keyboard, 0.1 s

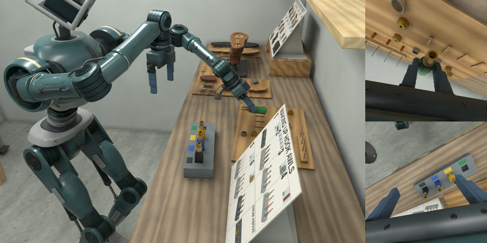R -77 451 1083, 0 100 0, 42 0 91, 110. L 280 652 1282, 63 75 -22, 10 20 98, 28. Base. Camera 1565, -1 48 87, 100 2 0

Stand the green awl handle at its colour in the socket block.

L> a6 r18 s7 k6 q4 j5 x11
